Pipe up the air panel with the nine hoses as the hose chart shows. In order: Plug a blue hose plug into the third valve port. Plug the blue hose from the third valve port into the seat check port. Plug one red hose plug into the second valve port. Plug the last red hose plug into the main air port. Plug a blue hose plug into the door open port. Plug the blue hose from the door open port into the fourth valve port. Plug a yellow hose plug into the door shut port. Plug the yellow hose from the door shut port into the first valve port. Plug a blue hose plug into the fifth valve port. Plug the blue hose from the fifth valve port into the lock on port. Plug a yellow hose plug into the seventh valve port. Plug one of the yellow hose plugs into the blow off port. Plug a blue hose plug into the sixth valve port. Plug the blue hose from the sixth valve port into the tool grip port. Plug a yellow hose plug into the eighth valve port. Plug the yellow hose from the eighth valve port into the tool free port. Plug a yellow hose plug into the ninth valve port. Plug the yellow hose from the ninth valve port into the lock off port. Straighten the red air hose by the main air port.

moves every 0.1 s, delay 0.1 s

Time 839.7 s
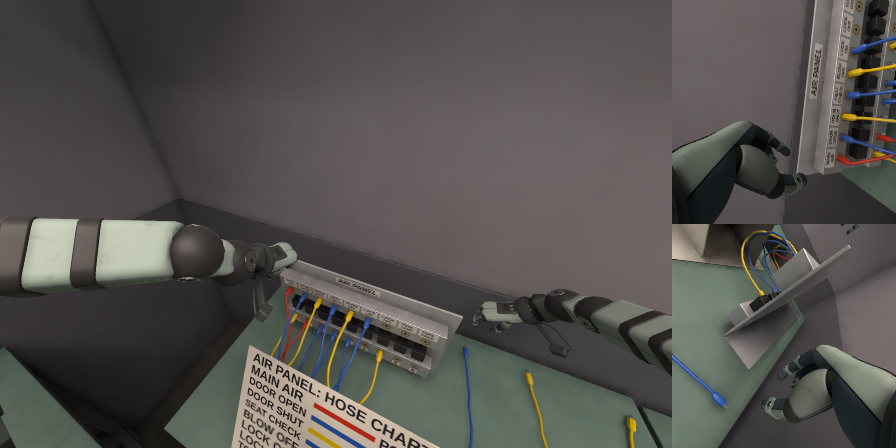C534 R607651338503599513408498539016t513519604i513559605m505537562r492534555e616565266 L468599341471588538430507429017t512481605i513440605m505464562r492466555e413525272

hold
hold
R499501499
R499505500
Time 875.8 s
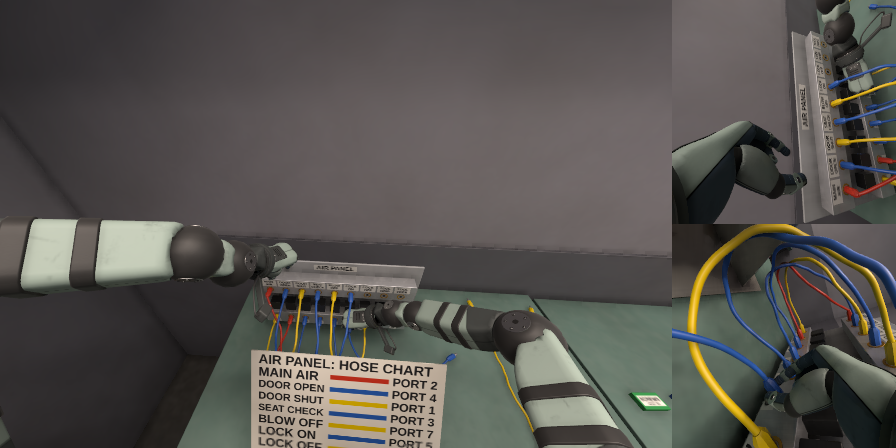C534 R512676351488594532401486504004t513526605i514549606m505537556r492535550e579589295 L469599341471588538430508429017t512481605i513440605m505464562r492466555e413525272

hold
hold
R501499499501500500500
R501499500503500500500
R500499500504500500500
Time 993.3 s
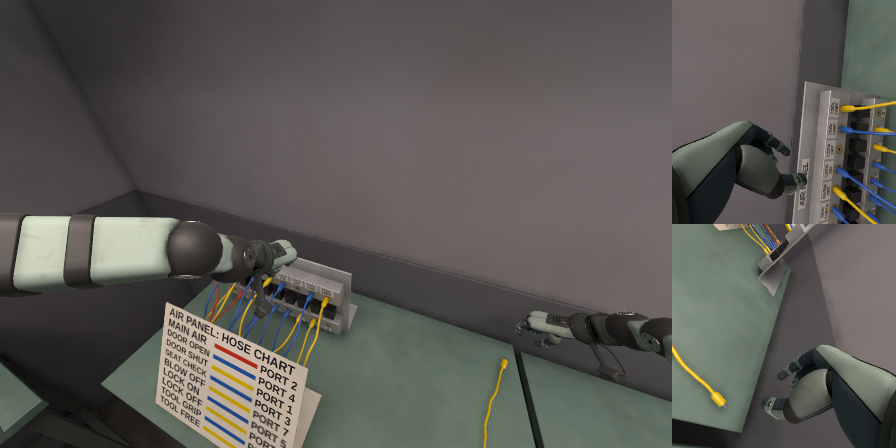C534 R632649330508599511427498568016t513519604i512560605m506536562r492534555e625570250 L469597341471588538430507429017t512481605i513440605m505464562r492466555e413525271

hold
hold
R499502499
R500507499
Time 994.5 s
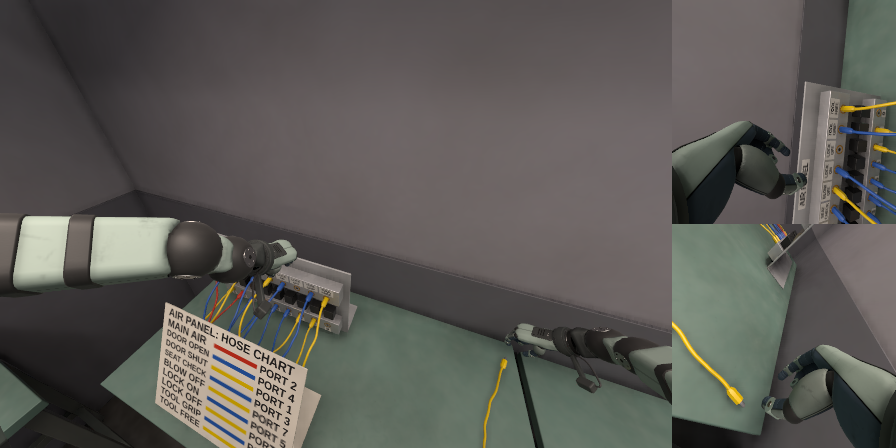C534 R632667330508599511427498568016t513519604i512560605m506536562r492534555e623578256 L468597341471588538430507429017t512481605i513440605m505464562r492466555e413525271

R499525499
R499525499500501499500
R499522499
R499518499
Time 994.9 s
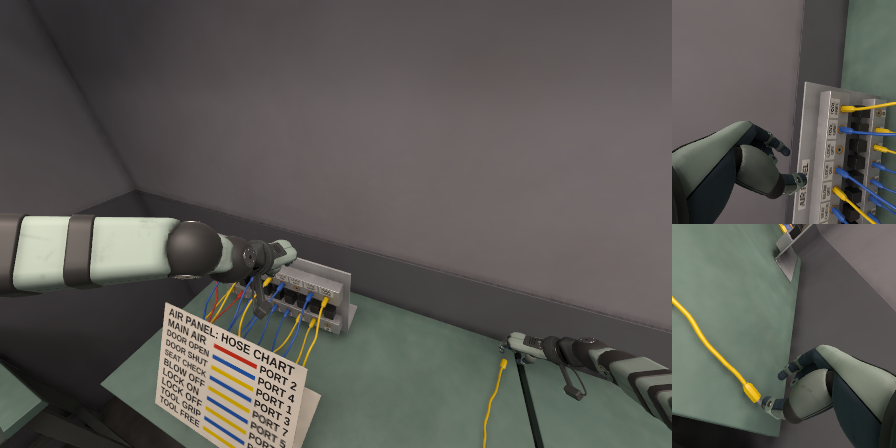C534 R632678331508599511428499569016t513519604i512560605m506536562r492534555e621587260 L468597341471588538430507429017t512481605i513440605m505464562r492466555e413525271

R499513499
R499509499
R499504499
hold
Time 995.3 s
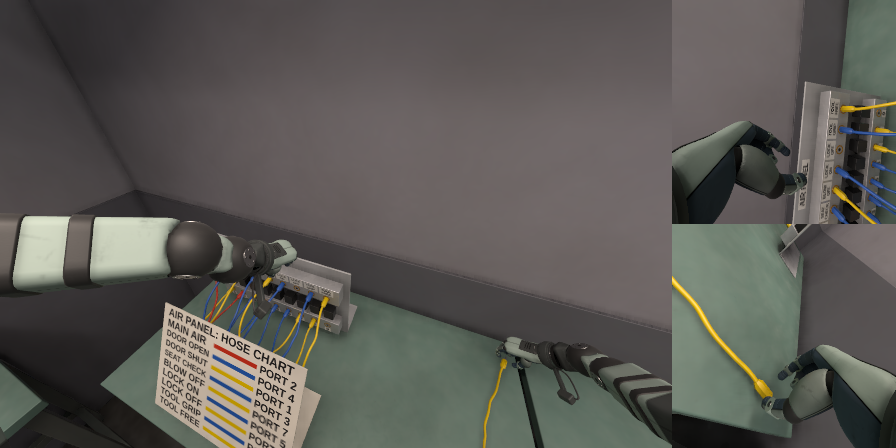C534 R632684330508599511428499569016t513519604i512560605m506536562r492534555e618593262 L468597341471588538430507429017t512481605i513440605m505464562r492466555e413525271

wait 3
R499499499
R499500498500499500500
R498502498
R498503498501499500500
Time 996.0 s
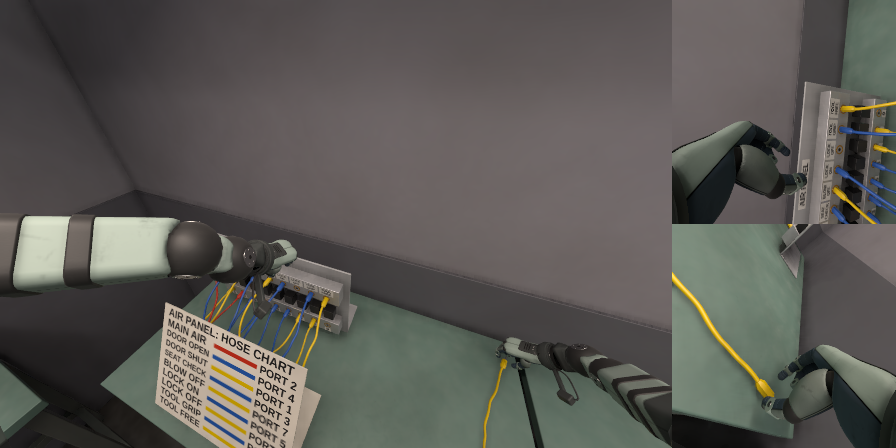C534 R632684330508599511427499568016t513519604i512560605m506536562r492534555e618593262 L468597341471588538430507429017t512481605i513440605m505464562r492466555e413525271

R499503498
R499503498500499500500
R499503498500499500500
R498504499
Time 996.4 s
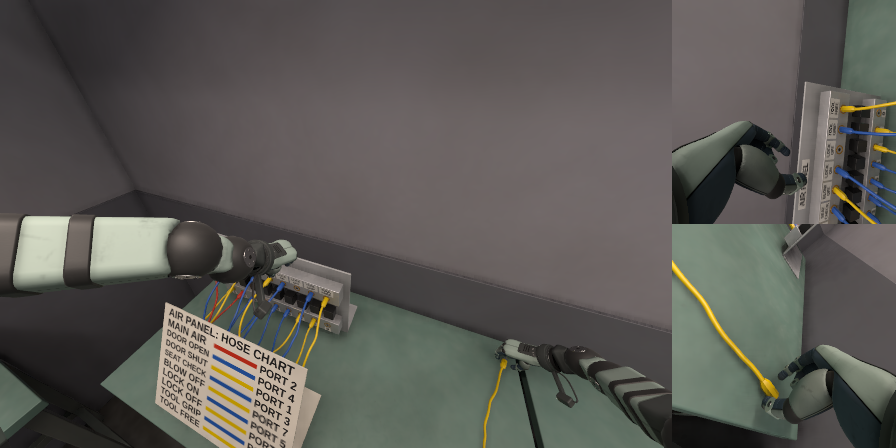C534 R632686330508599511426498568016t513519604i512560605m506536562r492534555e618595262 L468597341471588538430507429017t512481605i513440605m505464562r492466555e413525271

R499503499
R499503499
R499502499
R498502499
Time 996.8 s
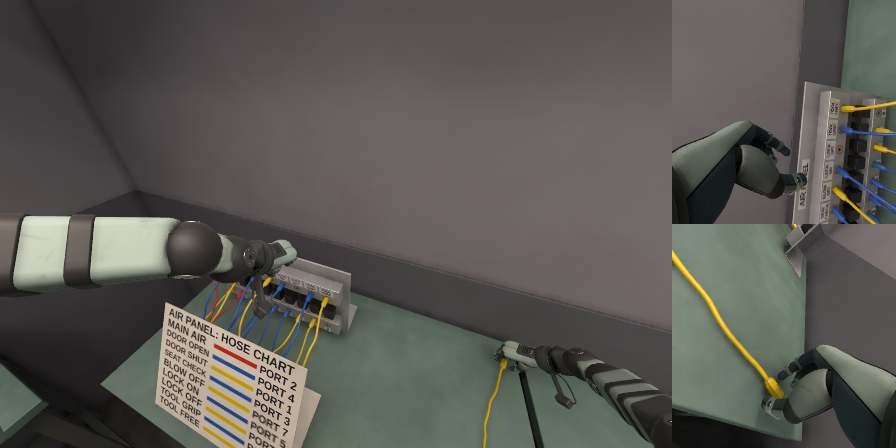C534 R632688330508599512426498567016t513519604i512560605m506536562r492534555e617597263 L468597341471588538430507429017t512481605i513440605m505464562r492466555e413525271

R498501499
R499500499
hold
hold
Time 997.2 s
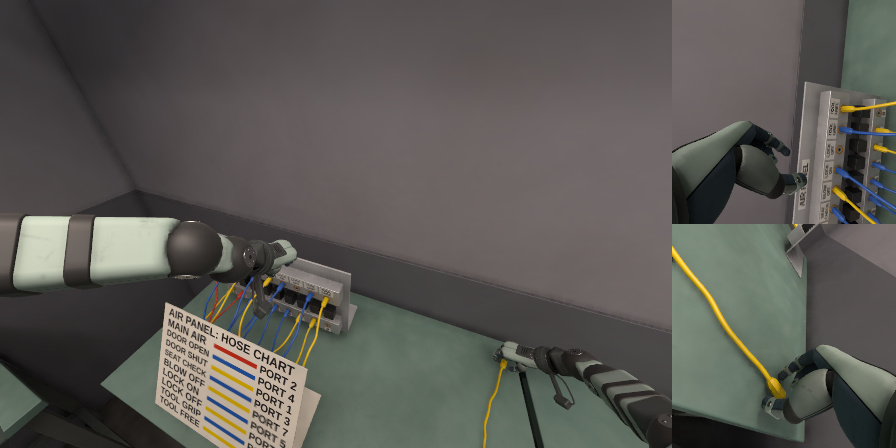C534 R632689330508599512426498567016t513519604i512560605m506536562r492534555e616598263 L468597341471588538430507429017t512481605i513440605m505464562r492466555e413525271

Rt500501500i500497500
Rt500504500i500494500
hold
Rt500504500i501494500
Rt500504500i501494500
Ri501494500
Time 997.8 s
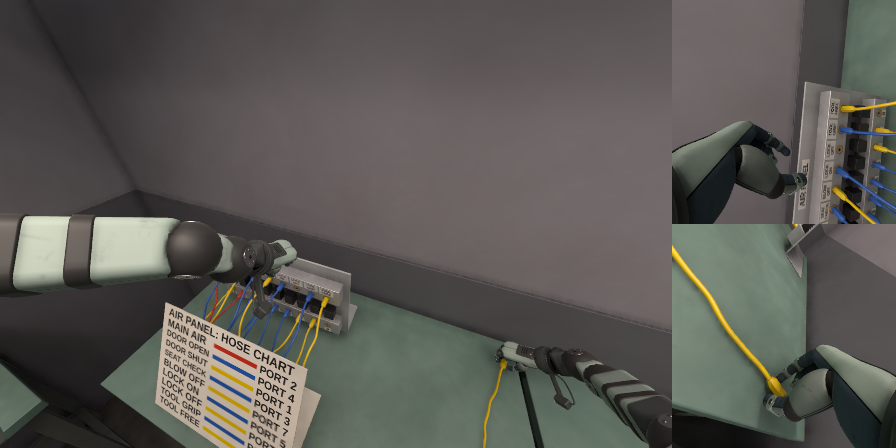C534 R632689330508599512426498567010t513523604i513555606m506536562r492534555e616598263 L468597341471588538430507429017t512481605i513440605m505464562r492466555e413525271

Rt500503500i500494500
Rt500504500i500494500
Rt500502500i500499499
Rt500504499i501495498m500500499
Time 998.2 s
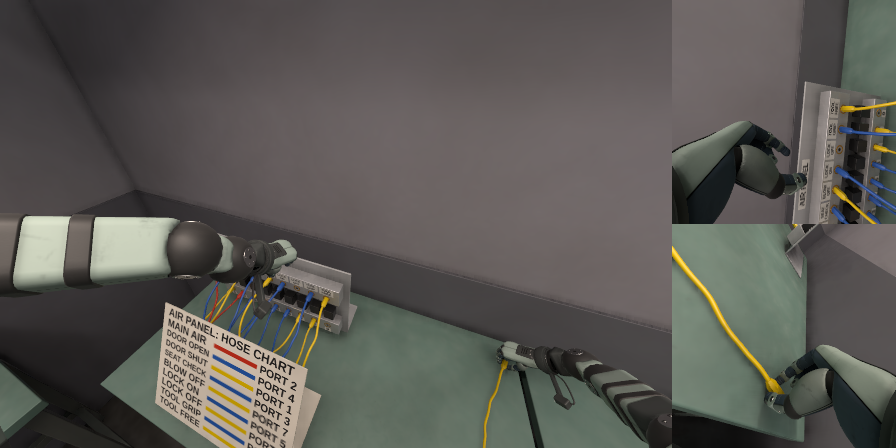C534 R632689330508599512426498567005t513525605i513549606m506536562r492534555e616598263 L468597341471588538430507429017t512481605i513440605m505464562r492466555e413525271

Rt501508497i502491496m500500498r500500498
Rt501510497i502488496m500500497
Rt501510497i502489496r500500497
Rt501510497m500500497
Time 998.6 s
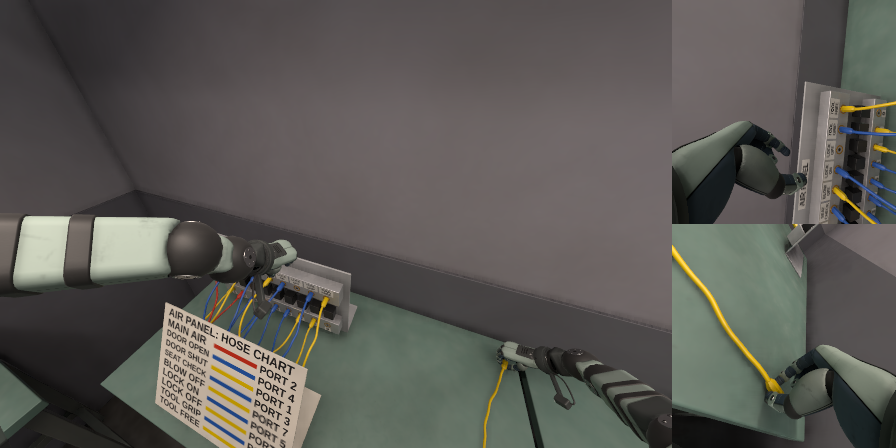C534 R632689330508599512426498567003t513526604i514548605m506536561r492534554e616598263 L468597341471588538430507429017t512481605i513440605m505464562r492466555e413525271

Rr500500498
Rm500500497r500500498
Rr500500498
hold
Rm500500497r500500498
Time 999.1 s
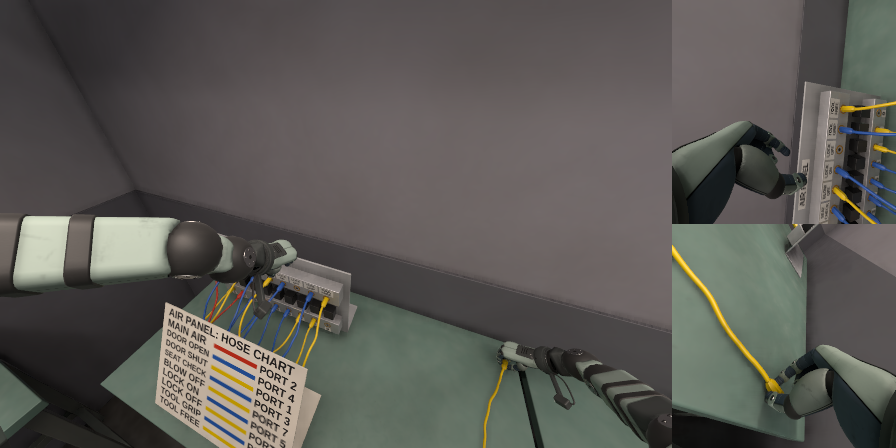C534 R632689330508599512426498567003t513526604i514547605m506537557r492534550e616598263 L468597341471588538430507429017t512481605i513440605m505464562r492466555e413525271

hold
hold
Rm500501498r500501499
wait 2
R499494499
